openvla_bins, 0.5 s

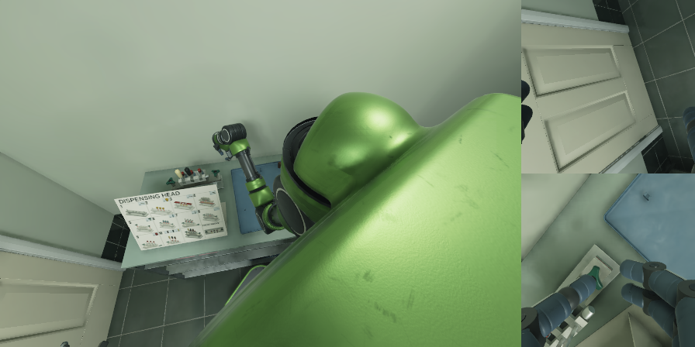R -182 -95 884, -8 42 90, 86 49 -15, 21, tips 0 -19 146, 12 19 146, -12 18 147. L -571 597 569, -65 18 74, 65 63 42, 126, tips 0 75 145, 12 -74 147, -12 -74 147. Base. Head -52 55. Camera 919, 0 -57 -82

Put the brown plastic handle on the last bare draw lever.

189 126 159 130 144 147 64 128 123 128 128 132 128 128 132 128 128 128 128 128 128 128 255 128 128 128 128 128 128 128 128 128 128 128 128 128 128
